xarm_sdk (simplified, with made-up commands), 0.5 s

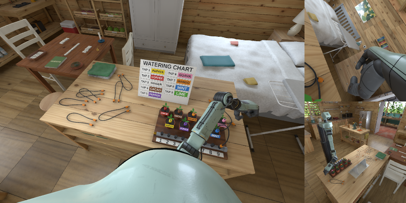R 611 -443 978, -18 -49 -85, 49 -79 36, 14, tips 23 33 129, 23 80 130, 8 52 89, -13 48 80. Base. Camera 103 18 1628, 59 15 -79, 25 -97 0
arm.set_servo_cartesian([610.6, -442.9, 977.6, 157.3, 22.7, 22.6])
arm.set_gripper_position(100)
arm.move_thumb(22.5, 33.3, 128.8)
arm.move_index(23.1, 79.7, 130.1)
arm.move_middle(8.4, 52.2, 89.1)
arm.move_ring(-13.4, 48.1, 79.8)
base.move(0.0, 0.0, 0.0)

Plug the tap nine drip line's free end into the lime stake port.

arm.set_servo_cartesian([629.5, -452.6, 941.9, 168.9, 35.0, 34.6])
arm.set_gripper_position(102)
arm.move_thumb(22.7, 33.2, 128.6)
arm.move_index(23.4, 80.0, 129.9)
arm.move_middle(8.4, 52.3, 88.8)
arm.move_ring(-13.4, 48.3, 79.6)
